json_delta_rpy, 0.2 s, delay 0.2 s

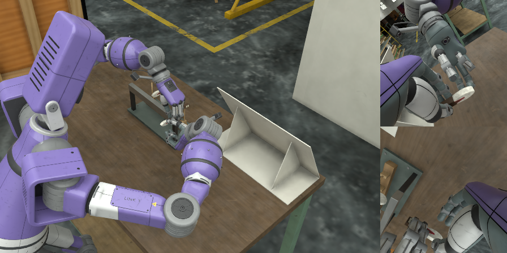R 461 25 224, -28 96 -8, -6 -10 -99, 31, tips 15 24 124, 23 70 125, 6 70 125, -10 40 66. L 489 63 229, 2 -7 -100, -32 94 -7, 5, tips 15 -36 125, 24 -56 126, 7 -57 125, -10 -43 56. Base. Camera 51 -948 1173, 33 67 -67, 90 -44 2

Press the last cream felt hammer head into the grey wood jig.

{"right": {"position": {"x": -11.6, "y": -24.4, "z": 1.0}}, "left": {"position": {"x": 2.2, "y": 31.0, "z": 0.7}, "grip": 0.00}}
